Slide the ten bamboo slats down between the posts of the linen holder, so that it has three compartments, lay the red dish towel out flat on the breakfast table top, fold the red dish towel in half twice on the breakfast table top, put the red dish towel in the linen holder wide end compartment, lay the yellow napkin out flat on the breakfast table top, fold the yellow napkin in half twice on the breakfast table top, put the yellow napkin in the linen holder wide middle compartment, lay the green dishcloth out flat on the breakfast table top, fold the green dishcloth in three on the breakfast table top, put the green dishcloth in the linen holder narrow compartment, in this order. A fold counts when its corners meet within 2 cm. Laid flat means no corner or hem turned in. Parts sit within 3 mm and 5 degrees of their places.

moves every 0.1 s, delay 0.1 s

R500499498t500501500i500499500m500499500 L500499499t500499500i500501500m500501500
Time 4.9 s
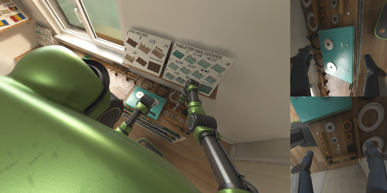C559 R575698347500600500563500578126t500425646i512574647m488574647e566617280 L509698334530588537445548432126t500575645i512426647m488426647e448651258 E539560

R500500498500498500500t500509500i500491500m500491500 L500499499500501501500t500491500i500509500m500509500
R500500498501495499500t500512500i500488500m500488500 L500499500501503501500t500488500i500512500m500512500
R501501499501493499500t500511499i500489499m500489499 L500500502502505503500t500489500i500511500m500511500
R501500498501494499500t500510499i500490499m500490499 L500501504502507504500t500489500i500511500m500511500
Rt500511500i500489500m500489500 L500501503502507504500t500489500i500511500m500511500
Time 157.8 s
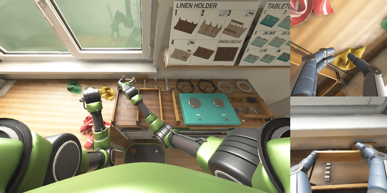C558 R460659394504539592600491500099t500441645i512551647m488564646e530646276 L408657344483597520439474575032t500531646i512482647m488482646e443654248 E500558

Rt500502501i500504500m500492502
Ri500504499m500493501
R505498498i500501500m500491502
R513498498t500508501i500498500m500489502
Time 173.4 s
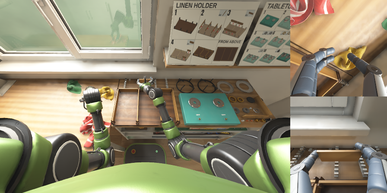C558 R499657391500539592599491504098t500441646i512550649m488564646e548653261 L408658343484597520439474575032t500531646i512482647m488482646e444654247 E500558

B470458499
B465452499
B462448499
B462448499
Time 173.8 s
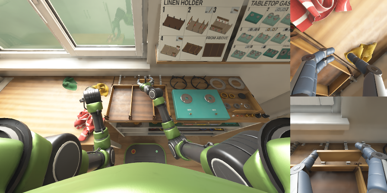C558 R499657391500539592600491504098t500441646i512550649m488564646e548653262 L408657343483597520439474575032t500531646i512482647m488482646e443654247 E500558

B464450499
B468455499
B473462499
B480471500
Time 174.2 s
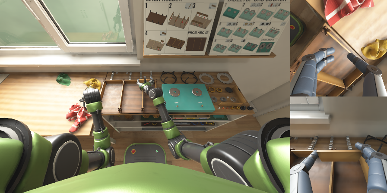C558 R498657392500539592600491504098t500441646i512550649m488564646e549653261 L407657344483597520439474575032t500531646i512482647m488482646e445654247 E500558

B487482500
hold
hold
hold
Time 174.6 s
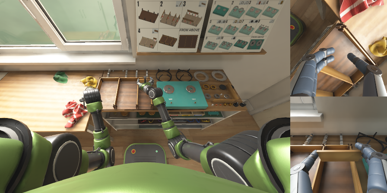C558 R498656392500539592600491504098t500441646i512550649m488564646e546653264 L407657344483596520439474575032t500531646i512482647m488482646e441654249 E500558

hold
hold
hold
hold
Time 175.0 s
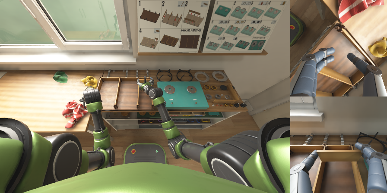C558 R499657391500540592600491504098t500441646i512550649m488564646e547653262 L408657343484597520439474575032t500531646i512482647m488482646e443654248 E500558

hold
hold
hold
R501499499
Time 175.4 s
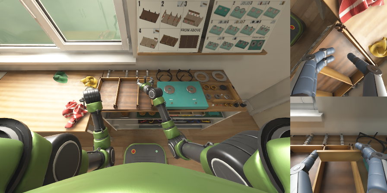C558 R498657391500540592600491504098t500441646i512550649m488564646e547653262 L408657344483597520439474575032t500531646i512482647m488482646e443654248 E500558

Rm500481502
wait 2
R500499494
R500499486
R499499474
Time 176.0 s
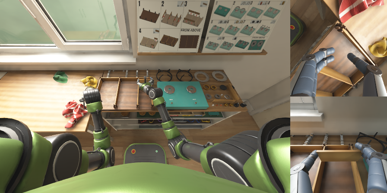C558 R498657391500540592600491504099t500441646i512550649m488563647e547653262 L408657344483597520439474575032t500531646i512482647m488482646e443654248 E500558

R499498464
R499498457
R498497454499500500500
R497497452
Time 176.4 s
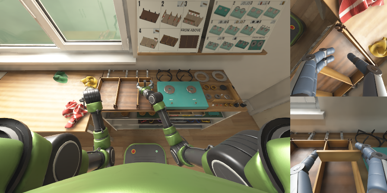C558 R498656380500540592600491504099t500441646i512550649m488563647e550654255 L408657344483597520439474575032t500531646i512482647m488482646e443654248 E500558

R497497451
R498498449
R499499449
R499499449
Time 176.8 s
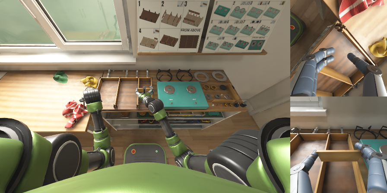C558 R497656365500541591599491504099t500441646i512550649m488563647e555654243 L408657344483597520439474575032t500531646i512482647m488482646e443654248 E500558

R499499450500500501500
R499502451
R500506452
R500508458
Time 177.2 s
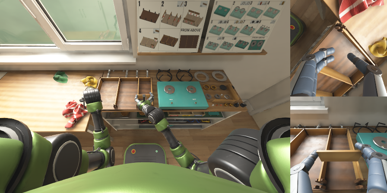C558 R497656349500541591600492504099t500441646i512550649m488563647e563653233 L408657344483597520439474575032t500531646i512482647m488482646e443654248 E500558

R500508465
R500505477
R500503487
hold
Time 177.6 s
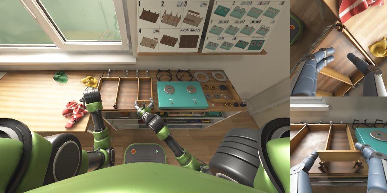C558 R496659339500541591600492504099t500441646i512550649m488563647e571651227 L408657344483597520439474575032t500531646i512482647m488482646e443654249 E500558

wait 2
R501500498
R502501497500500499500
R502502496
R501502497
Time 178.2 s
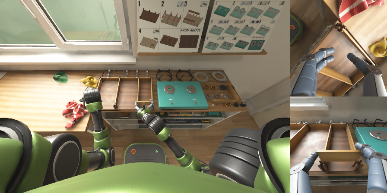C558 R497659338500541591600491504099t500441646i512550649m488563647e573650226 L408657344483597520439474575032t500531646i512482647m488482646e443654248 E500558

R500503498
R500504499
R500506499
R500507499
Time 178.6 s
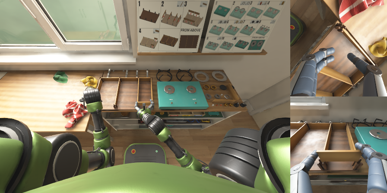C558 R497660338500541591599491504099t500441646i512550649m488563647e573650226 L408657344483597520439474575032t500531646i512482647m488482646e443654248 E500558

R500508499
R500507498
R500505498
hold
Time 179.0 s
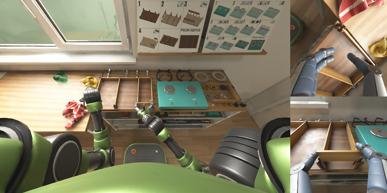C558 R497662338500541591599491504099t500441646i512550649m488563647e573650225 L408657344483597520439474575032t500531646i512482647m488482646e443654248 E500558

hold
hold
hold
R501502499
R501504500
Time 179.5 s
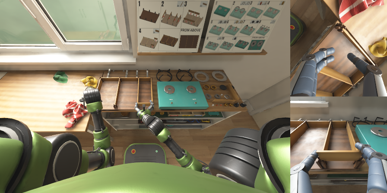C558 R497663337500541591600491504099t500441646i512550649m488563647e574650225 L408657344483597520439474575032t500531646i512482647m488482646e443654248 E500558

R502506500
R502507500
R501508500
R500508500
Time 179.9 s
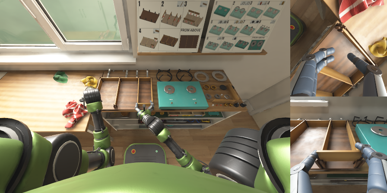C558 R497665338500541591599491504099t500441646i512550649m488563647e574650225 L408657344483597520439474575032t500531646i512482647m488482646e443654248 E500558

hold
R500503499
hold
hold
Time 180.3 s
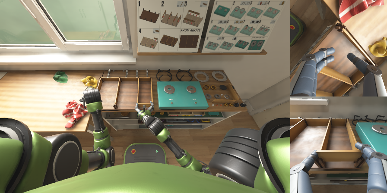C558 R497667338500541591599491504099t500441646i512550649m488563647e573650225 L408657344483597520439474575032t500531646i512482647m488482646e443654248 E500558

hold
Rt500508501m500486502
Rt500503500m500495501
Rt500499500i500501500m500501500
Rt500498500i500503500m500502500
Rt500497500i500504500m500503500
Rt500496500i500505500m500504500
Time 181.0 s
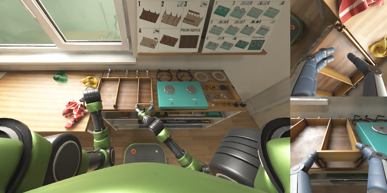C558 R497667338500541591599491504102t500439646i512551649m488565646e574650225 L408657344483597520439474575032t500531646i512482647m488482646e443654248 E500558

Rt500493500i500513499m500505500
Rt500494500i500513499m500501501
Ri500511498m500499500
hold
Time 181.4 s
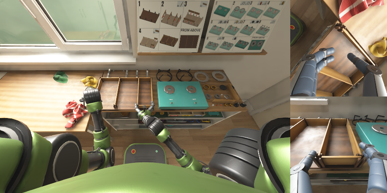C558 R497667338500541591599491504117t500432646i512562648m488571646e574650225 L408657344483597520439474575032t500531646i512482647m488482646e443654249 E500558

Rt500499500i500503499
Ri500502499
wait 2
R500497499 L500497499
R500492499e500493500 L500492499e500492500
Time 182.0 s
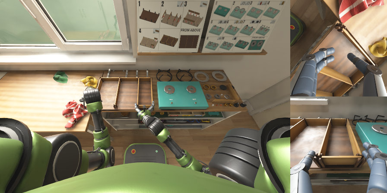C558 R497667338500541591599491504122t500430646i512569647m488569646e574650225 L408657344483597520439474575032t500531646i512482647m488482646e443654248 E500558

R500483499e500484500 L500483499e500484500
R500474499e500476501 L500474499e500476501
R501467499e499473501 L500466499e499472504
R501467499e499472501 L500466499e499472503
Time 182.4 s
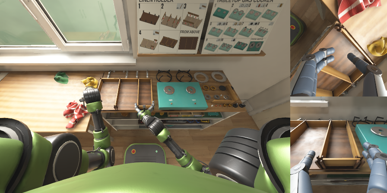C558 R497667338500541591599491504122t500430646i512569646m488569646e574650225 L408657344483597520439474575032t500531646i512482647m488482646e443654249 E500558

R501469499e500472501 L500469499e500472502
R500471499e500472501 L501471499e500472500
R500471499e500472501 L501471499e500472500
R500471499e500472501 L501471499e500472500
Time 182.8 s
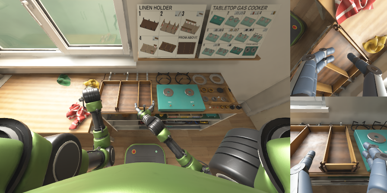C558 R497666338500541591599491504122t500430646i512569646m488569646e573650225 L408656344483597520439474575032t500531646i512482647m488482646e443654250 E500558

R500472499e500472500 L500472499e500472500
R500476499e500472500 L500475499e501472497
R500483499e500476500 L500483499e501476495
hold
